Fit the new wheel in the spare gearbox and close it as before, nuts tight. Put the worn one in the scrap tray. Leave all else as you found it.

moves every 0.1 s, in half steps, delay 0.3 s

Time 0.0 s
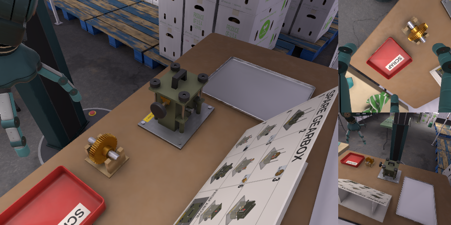C545 R436579328500600500594500466148t500416653i573542653m427542653e428512383

hold
B503500504
B509500515
B518500529
R508502501 B527501543
B534502555
R510502501 B540502563
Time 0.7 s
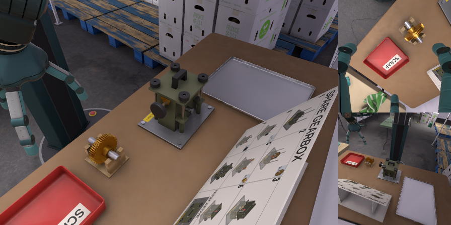C545 R444578330501600500596500470148t500416653i573542653m427542653e435512384

R506500502 B544503567
B546503572
B545503572
B544503568
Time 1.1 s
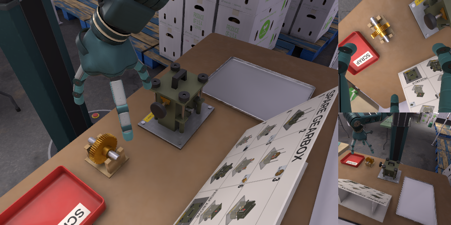C545 R487579340500600500599500489148t500416653i573542653m427542653e466512392

B540503562
B535502553
B527501541
B519501530
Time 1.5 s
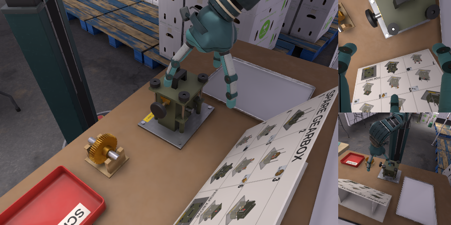C545 R530579362500600500599500510148t500416653i573542653m427542653e499511408

R492498497 B510501517
R492498495
hold
hold
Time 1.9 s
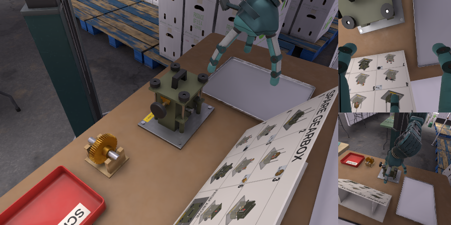C545 R548579375499600500598501520148t500416653i573542653m427542653e513511417

hold
hold
R502500502
R500492500e500492500
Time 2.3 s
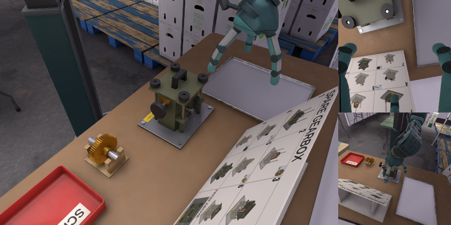C545 R547579374500600500598500520148t500416653i573542653m427542653e512511417

R498478498e500478500
R498462500e498472500
R498452502e498470502
R500450502e500460500
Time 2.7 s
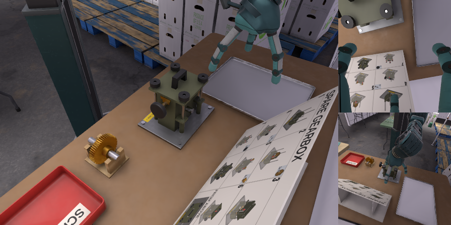C545 R547576374500600500598500520148t500416653i573542653m427542653e513509417

R500452502e502452500
R500454500e500454500
R498458500e500456500
R498456498e500456500
